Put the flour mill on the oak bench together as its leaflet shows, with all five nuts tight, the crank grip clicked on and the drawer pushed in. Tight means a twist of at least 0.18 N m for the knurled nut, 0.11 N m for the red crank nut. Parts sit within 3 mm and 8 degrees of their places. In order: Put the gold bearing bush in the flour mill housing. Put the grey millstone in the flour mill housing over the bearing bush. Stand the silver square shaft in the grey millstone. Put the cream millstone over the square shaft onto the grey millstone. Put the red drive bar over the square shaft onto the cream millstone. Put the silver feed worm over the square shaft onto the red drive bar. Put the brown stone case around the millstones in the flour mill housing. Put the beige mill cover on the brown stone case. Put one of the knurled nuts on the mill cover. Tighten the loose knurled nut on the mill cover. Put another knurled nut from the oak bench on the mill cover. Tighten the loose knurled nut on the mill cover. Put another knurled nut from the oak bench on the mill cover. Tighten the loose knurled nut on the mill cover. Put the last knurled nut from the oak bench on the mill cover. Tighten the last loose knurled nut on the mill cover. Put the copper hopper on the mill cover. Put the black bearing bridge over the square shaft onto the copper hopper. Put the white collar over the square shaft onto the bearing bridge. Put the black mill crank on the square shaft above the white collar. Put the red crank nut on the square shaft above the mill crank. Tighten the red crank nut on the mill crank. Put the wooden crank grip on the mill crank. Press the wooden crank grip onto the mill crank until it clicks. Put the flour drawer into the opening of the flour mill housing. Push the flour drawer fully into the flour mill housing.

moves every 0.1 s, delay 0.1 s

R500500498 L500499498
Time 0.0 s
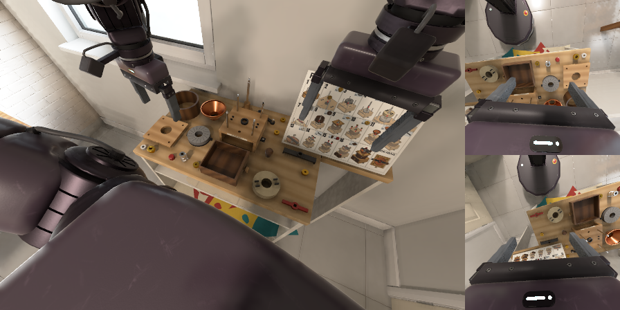C556 R546554303500600500418500557110e582488236 L454576341500600500418500558110e402502286 E535556

hold
L501500498500500499500
L502501498499501497500
L503502498499501496500
L504503498498501495500
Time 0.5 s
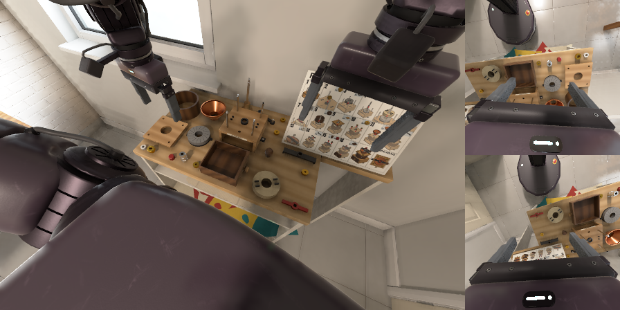C556 R546554303500600500418500557110e582488236 L455576341503600499419503558110e401503286 E535556

L505503497497502493500e491514505
L507504496497503491500e488519506
L509505496497504489500e488521506
L512505496496505488500e488523508
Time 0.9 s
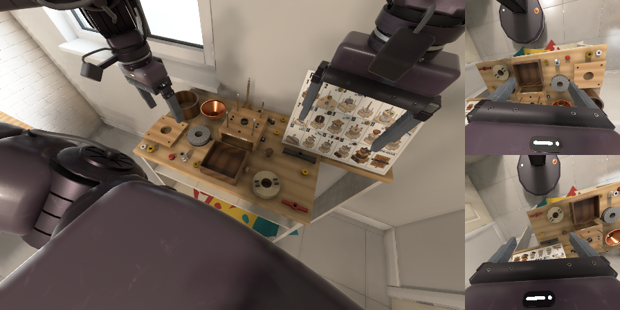C556 R546554303500600500418500558110e582488236 L458579340517598493423518561110e396511288 E535556

L515506496495507487500e489525511
L518506495495508486500e490528513
L522505494496509485500e491531514
L525505494496511484500e494531517
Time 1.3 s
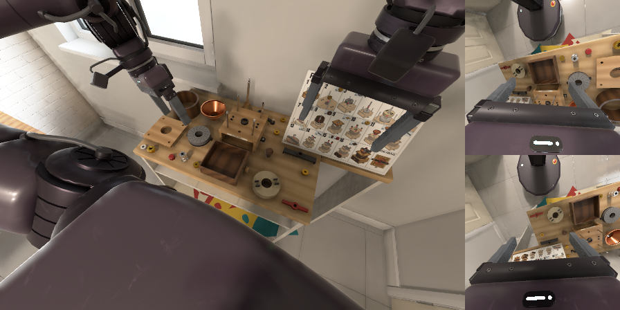C556 R546554303500600500418500557110e582488236 L465581339534593484435536567110e392520291 E535556

L527504493496512484500e497532520
L531502491496514483500e500533523
L534500490497516483500e505531526
L536498489497517484500e508528529
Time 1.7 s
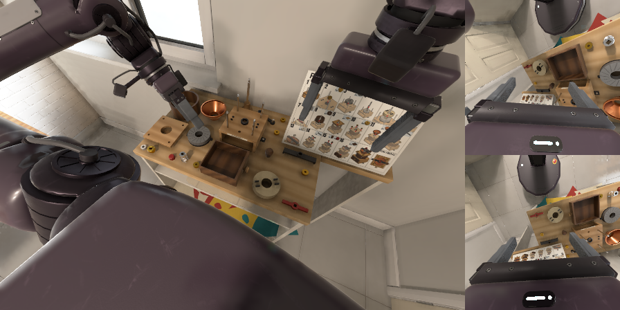C556 R546555303500600500418500558110e582488236 L480583335553578468465555576110e391538302 E535556

R501499498 L537496487498518485500e514527532
L536494487500519486500e518522533
L535493488502519487500
L533493488503519489500
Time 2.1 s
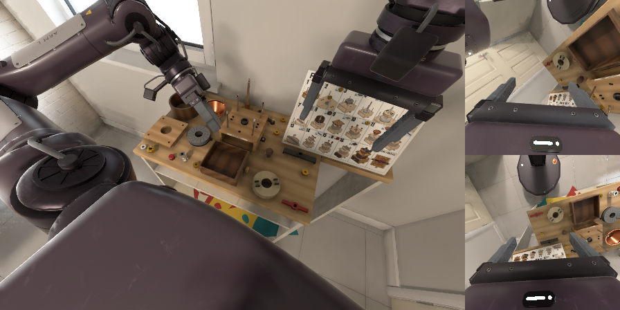C556 R546554303500600500418500557110e582488236 L494581331557567452497560580110e396546313 E535556

L531492489504518491500e526505530
L530491489506518492500e528496527
L528491489507518494500e530490527
L526493489508518496500e531484525
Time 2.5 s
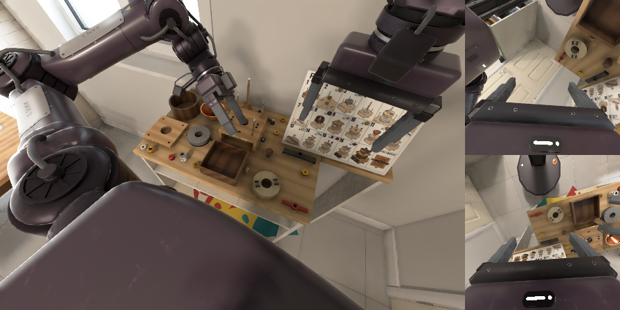C556 R546554303501600500418501558110e582488236 L509578326549564440531551580110e411547329 E535556

L523493490509518497500e533478521
L520493492510517498500e531475517
L517494495511515500500e530472513
L513495498512514501500e529466507
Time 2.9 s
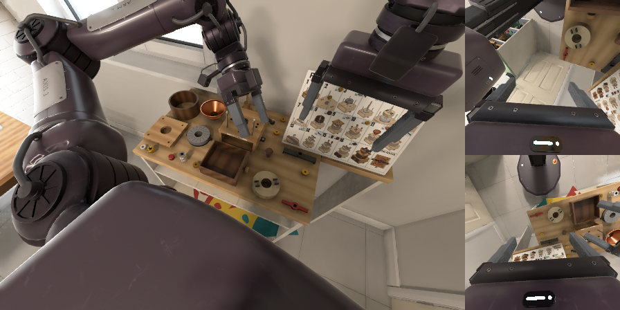C556 R546554303500600500418501558110e581488236 L518575323534572439553538575110e424535336 E535556

L510495501513513502500e527463502
L507493503514511503500e525463498
L505492507514510504500e524462494
L502492510514508504500e522462489
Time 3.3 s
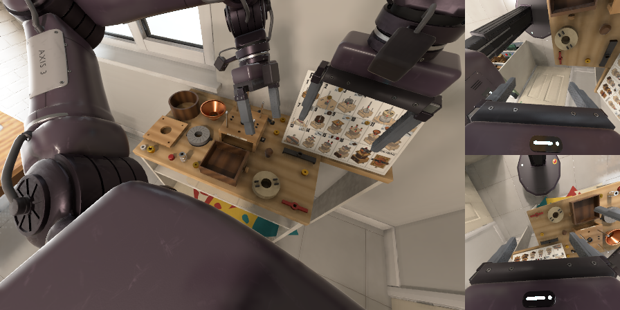C556 R546554303500600500418501558110e582488236 L521573326520584450566526571110e435519336 E535556

L500490513514507504500e519463485
L498488515514506505500e517465483
L496487515514504505500e515467481
L494485516514503504500e512470479
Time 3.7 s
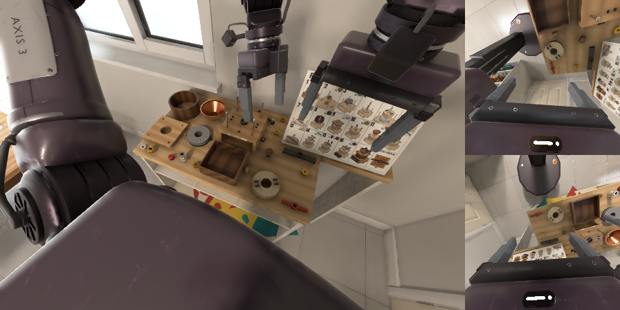C556 R546554303500600500418501558110e581488236 L520569332511593466570517569110e440507330 E535556

L493483516513502504500e511473478
L492483516512501504500e511476478
L492483515511501503500e509479479
L492483513509500503500e508482480
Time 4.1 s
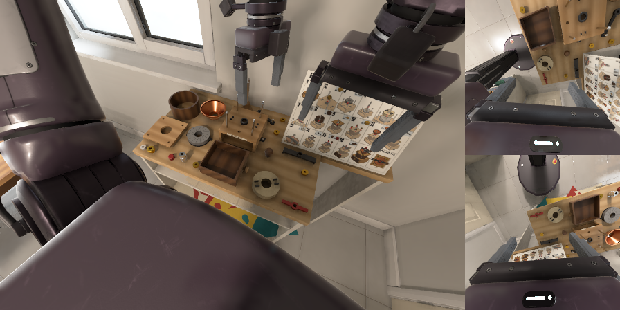C556 R546554303500600500418501557110e581488236 L517561340505599484571508570110e444494320 E535556

L493484511508500503500e508485482
L493485509508500502500e506488485
L494487507507499502500e505491487
L495490504505499502500e505493490
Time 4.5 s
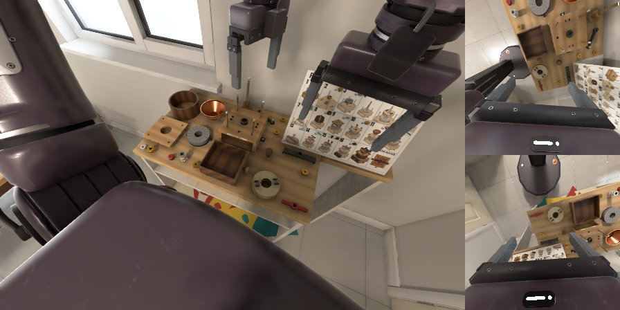C556 R546554303500600500418501557110e581488236 L514554346501600496571502570110e445488312 E535556

L496493502503500501500e504495494
L498496501
hold
L500499499
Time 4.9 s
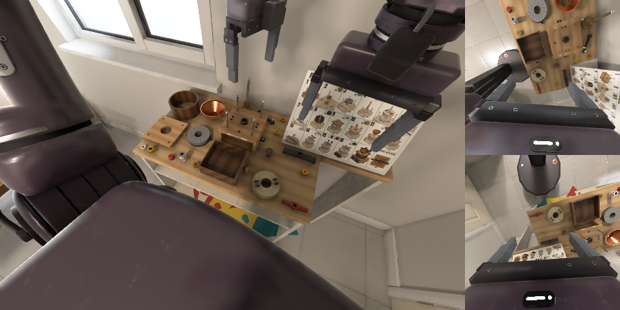C556 R546554303500600500418501557110e581488236 L512552347500600500571500571110e446485309 E535556

hold
hold
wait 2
L500499497
L500499496
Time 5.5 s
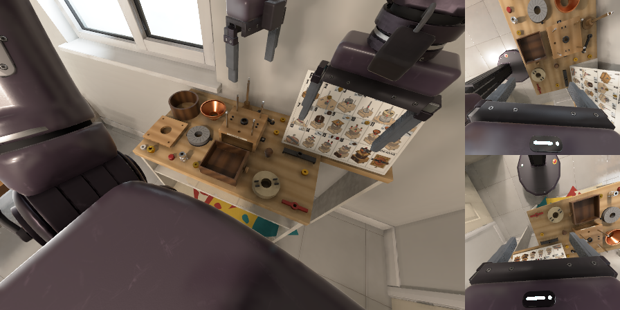C556 R546554303500600500418501557110e581488236 L512552347500600500571500571110e446485309 E535556

hold
hold
hold
R500497498e500498501 L501496498e504496500
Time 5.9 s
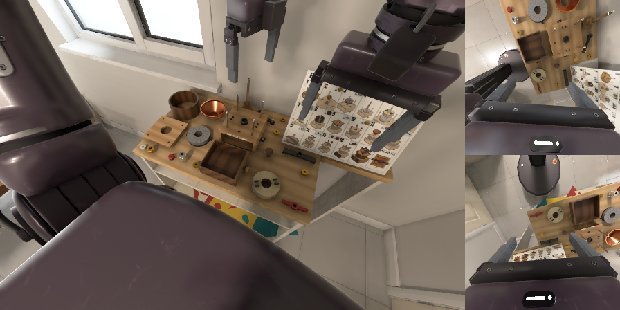C556 R546554303500600500418500557110e581488236 L512552347500600500571500571110e446485309 E535556

R500491498e500491501 L501490498e504490500
R500483498e500484501 L500483498e503483501
R500477498e499480501 L500477498e503479500
R500473498e496478501 L500472498e505477498
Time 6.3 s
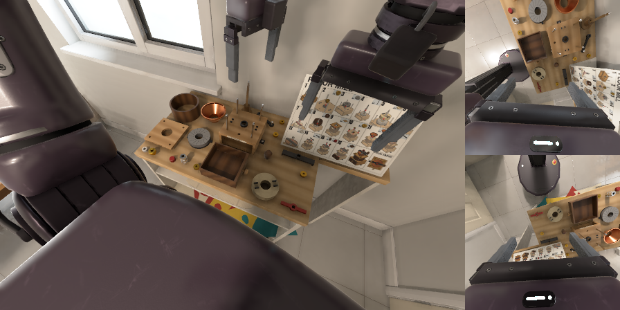C556 R546554303500600500418500558110e581489236 L512552347500600499571500571110e446486308 E535556

R500476498e497479501 L500475498e505479500
R500480498e500481501 L500480498e503481502
R500480499e500481502 L500481499e503481502
R500479499e500481502 L500480499e503480501
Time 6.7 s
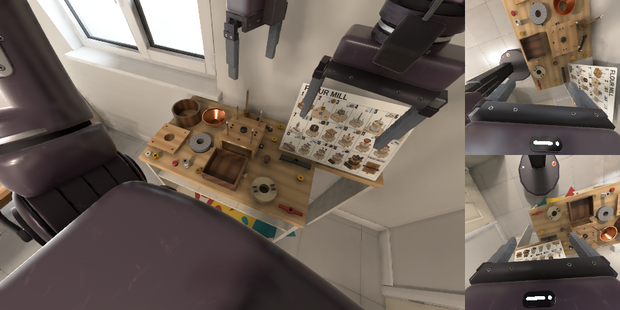C556 R546553303500600500418500558110e580488236 L512550347500600500571500570110e447486307 E535556

R500480498e500481501 L500480498e503480501
R500481498e501481501 L500480497e503481501
R500482498e501482502 L500481497e502481502
R501486498e503483503 L500485498e501483505
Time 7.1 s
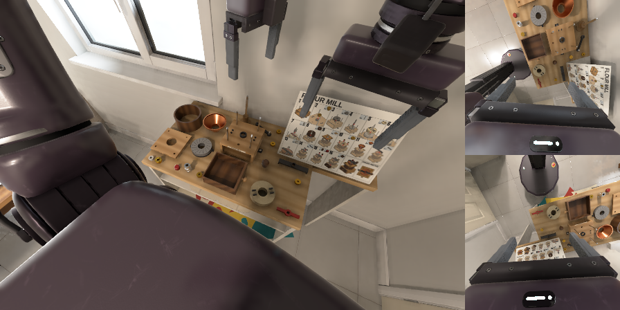C556 R546553303500600500418500558110e580487236 L512550347500600500571500570110e446485307 E535556

R500493498e503490502 L500492499e501490505
L500498499
hold
hold
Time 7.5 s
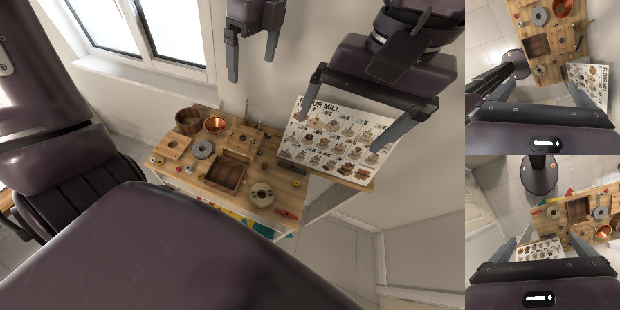C556 R546555303500600500418501557110e581488236 L512552347500600499571500571110e446485309 E535556

hold
hold
B501502504
R501499498 B502507513
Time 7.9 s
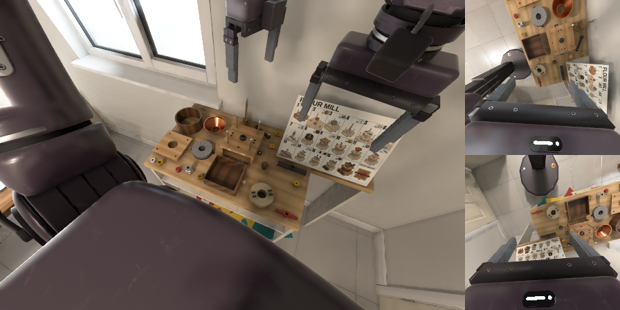C556 R546554303500600500418500557110e581488236 L512552347500600500571500571110e446485308 E535556

B504514524
B506520535
B508525545
B509531555
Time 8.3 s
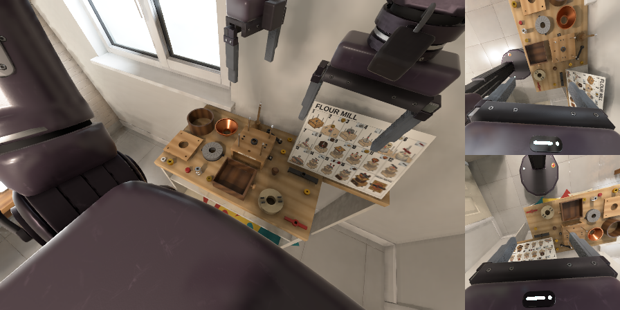C556 R546554303500600500418500557110e581488234 L512552347500600500571500571110e447485309 E535556

B510535562
B510538568
B511541572
B511543575
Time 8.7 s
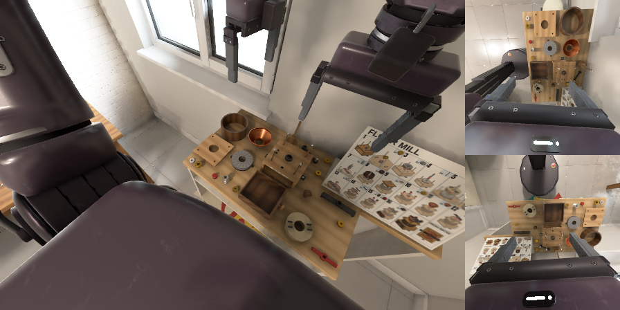C556 R546554303500600500418500558110e581488236 L512552347500600500571500571110e445485308 E535556

B511543575
B511542575
B511540572
B510538568
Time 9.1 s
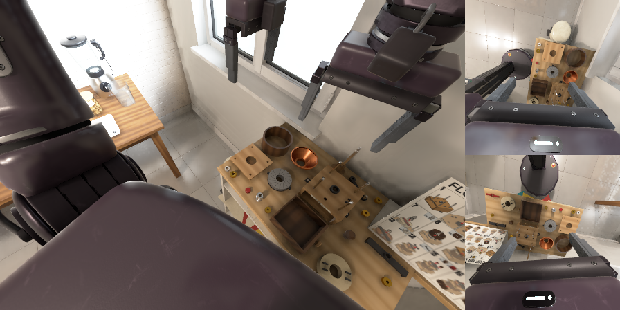C556 R546554302500600500418501557110e583488230 L512552347500600499571500571110e449485307 E535556

B510535562
B509531554
B507525545
B506520536
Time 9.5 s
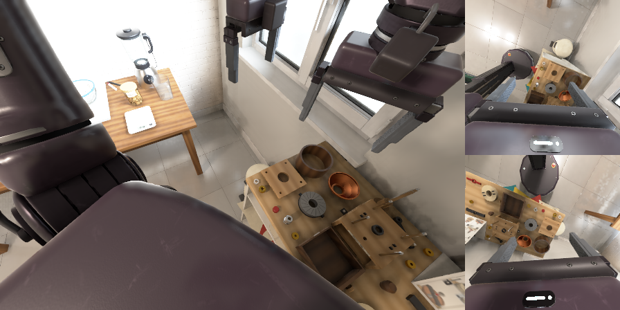C556 R546554302501600500418501557110e582488234 L512552346500600499571500571110e446485307 E535556

B505514525
B502507513
hold
hold
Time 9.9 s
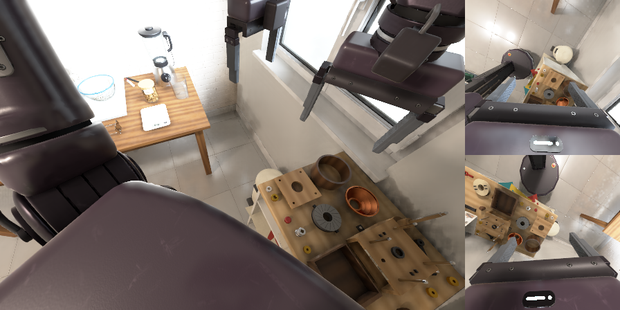C556 R547554302501600500418501557110e583488234 L513552346500600499571500571110e447485307 E535556

hold
hold
hold
E499500
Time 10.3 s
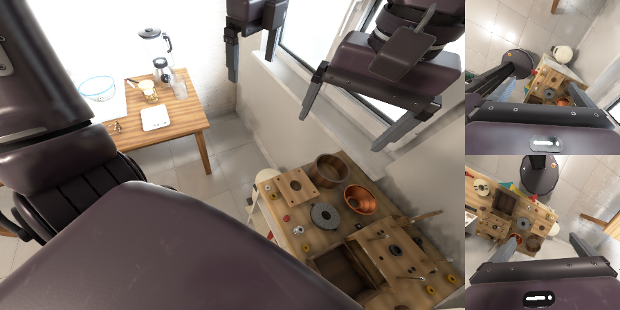C556 R546554303500600500418500557110e581488236 L512552347500600500571500571110e445485309 E535556

E487500
R501499497 L501499497 E462500
E431500
E399500
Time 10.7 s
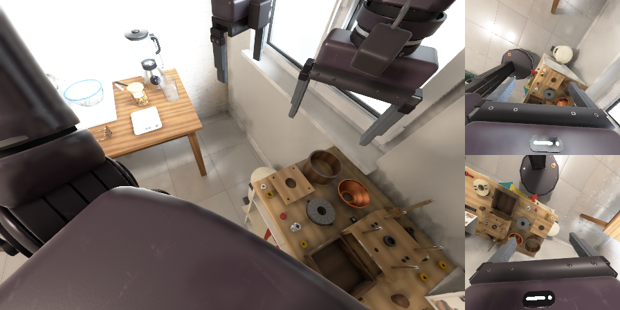C556 R537554308500600500411501546110e581488246 L497552347500600500561500580110e437485300 E527556

E374500
E357500
E351501
E355501
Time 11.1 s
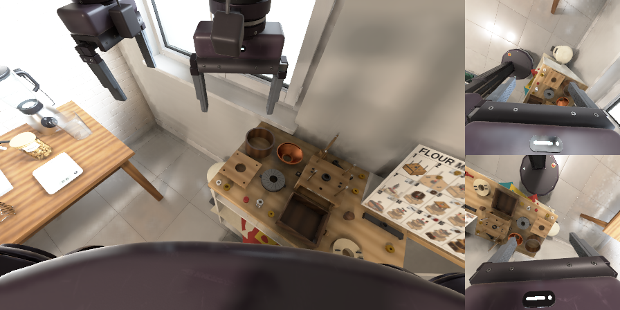C556 R497554316500600500400500497110e565488284 L443552331500600500514500599110e413485260 E498556

E370500
E395500
E427500
hold
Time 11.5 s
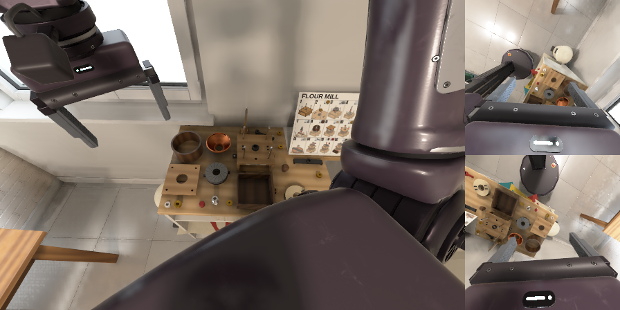C556 R455554301500600500417501445110e531488310 L402552286501600500460500592110e414485210 E467556

hold
hold
hold
hold
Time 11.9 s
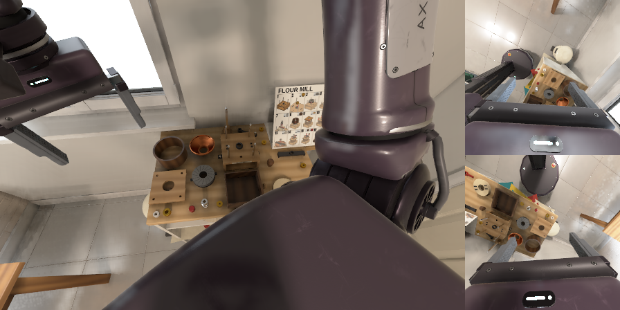C556 R450554297500600500422501437110e524488312 L398552276501600500452500587110e417485202 E461556

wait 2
R501506500500499500500
R500513500500497500500e493509511
R498525501500495500500e488518520
R497537502500492500500e486524524
